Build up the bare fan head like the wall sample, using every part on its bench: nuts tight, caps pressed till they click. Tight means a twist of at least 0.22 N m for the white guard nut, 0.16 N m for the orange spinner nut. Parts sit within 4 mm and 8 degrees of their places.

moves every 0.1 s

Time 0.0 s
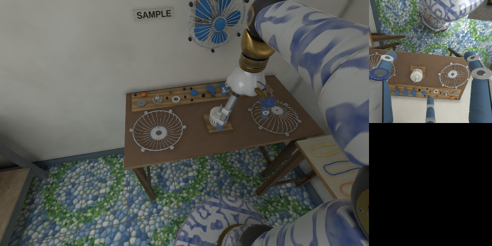C551 R539594339499600498402500521142t500418647i571541647m429541647e543531258

hold
B502501502
B507502507
B515504515
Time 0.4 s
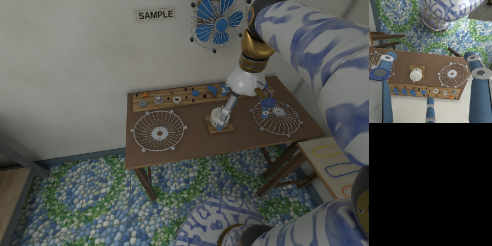C551 R539594339499600499402500521142t500418647i571541647m429541647e543531258

B522506522
B528508529
B533510534
B538512539
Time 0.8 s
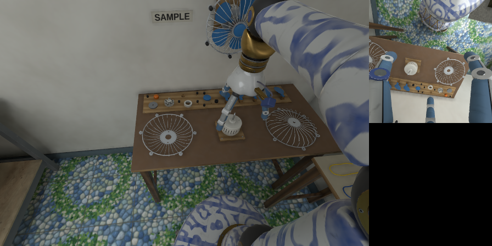C551 R539594339499600498402500521142t500418647i571541647m429541647e544531256

B542513543
B545514546
B546514547
B546515547
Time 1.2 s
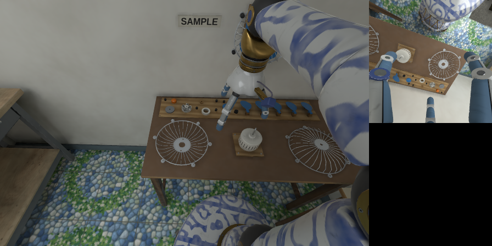C551 R539594339499600498402500521142t500418647i571541647m429541647e544531256

B545514546
B543513543
B539512539
B534511535
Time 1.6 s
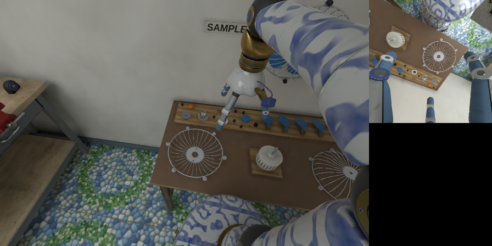C551 R539594339499600498402500521142t500418647i571541647m429541647e544531256

B528508529
B522506522
B515504515
B507502507
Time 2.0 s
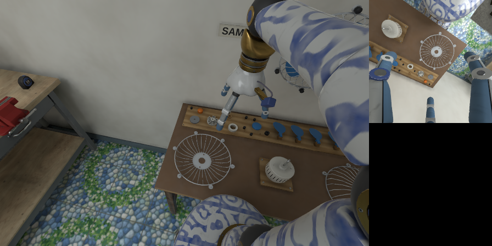C551 R539594339499600498402500521142t500418647i571541647m429541647e544531258

hold
hold
hold
R497515503500498500500
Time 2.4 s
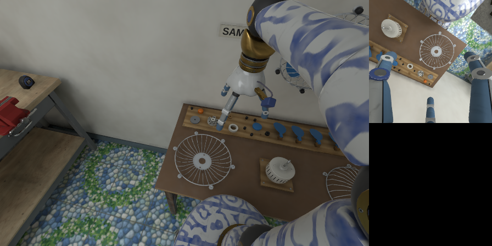C551 R539594339499600498402500521142t500418647i571541647m429541647e543531258

R493532504500496500500
R490545506500494500500
R488551507500493500500
R488554508500492500500
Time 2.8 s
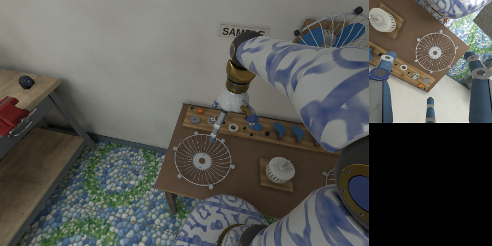C551 R534615342500600497401500512142t500418647i571541647m429541647e543531263

R489555509501492500500
R490555507501492500500
R491556505501492500500
R490557504501492500500
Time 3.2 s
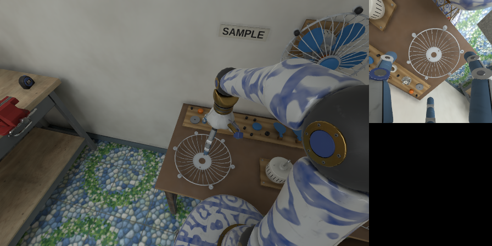C551 R531636345500600498400500501142t500418647i571541647m429541647e542533275

R489559503501492501500
R489557504501492501500
R490555507501492500500
R490554507501492500500
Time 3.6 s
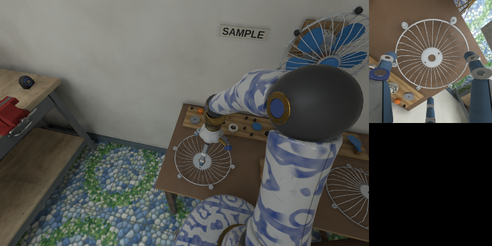C551 R526663347500600497401500488142t500418647i571541647m429541647e540540292

R490552505501493500500
R493541503501495500500
R496527503501496500500
R498513502
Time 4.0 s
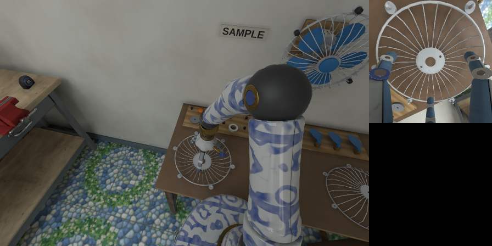C551 R523678348500600498402500481142t500418647i571541647m429541647e537548305

R499504501
hold
hold
R500510500
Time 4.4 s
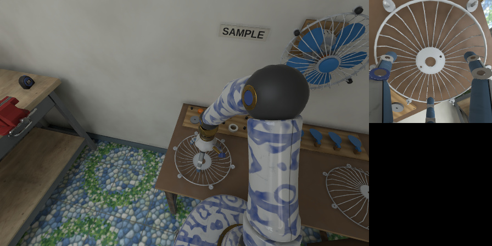C551 R523680349500600498402500481142t500418647i571541647m429541647e537548306

R500519500
R501523500
R501522500
R500522500
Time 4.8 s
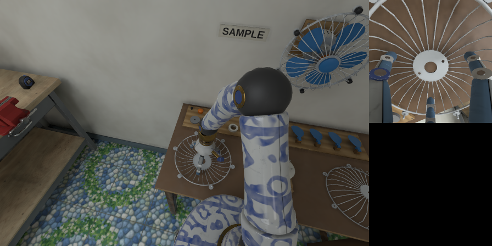C551 R523688349500600498402500481142t500418647i571541647m429541647e536554312

R500522500
R500516500
R500509500
R500504500
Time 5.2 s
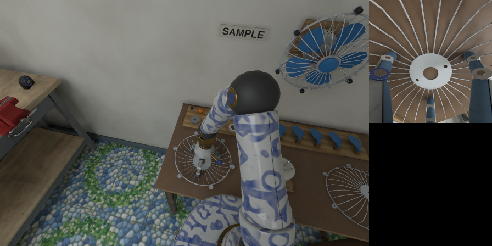C551 R523695349500600498402500481142t500418647i571541647m429541647e534558317

hold
R500500500
hold
Rt500503500i498498500m502499500
Rt500508500i493496500m507496500
Rt500512500i489494500m510494500
Rt500511500i490494500m510494500
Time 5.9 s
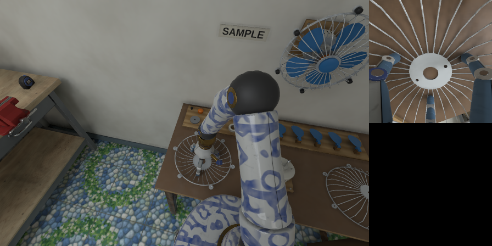C551 R523696349500600498402500481131t500427647i563537647m436537647e534558317

R500500500t500509500i490494500m510494500
Rt500507500i489493500m510494500
R500500501i489493500m511494500
R500500500t500505500i489493500m511494500
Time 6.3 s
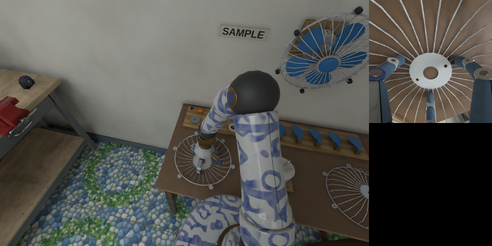C551 R523695349500600498402500481109t500435647i553531646m447531646e534558317

Rt500507500i495497500m505497500
Rt500508500i495497500m505497500
R500500500t500509500
Rt500503501i489494501m511494501
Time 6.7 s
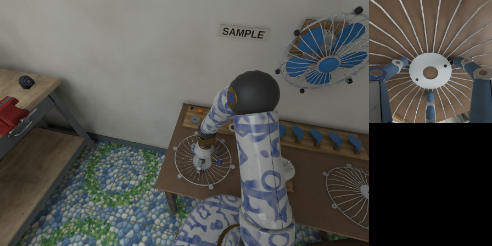C551 R523695349500600498402500481102t500441647i551530646m448530646e534558317

Rt500510500i479488499m521488499
Rt500517499i471483496m529483496
Rt500518499i471484496
R501498500t500518499i471484495m529485495
R501489500500501500500t500518499m529485495
R504478500500502500500t500519499
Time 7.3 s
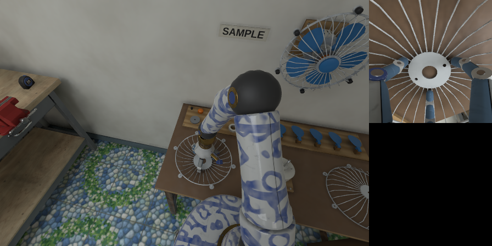C551 R523695349500600498402500481098t500441647i549527647m450527647e535557315

R519471497500509500500
R535470494500517500500e518478477
R545470491500522501500e520478474
R549471489500524500500e521479473
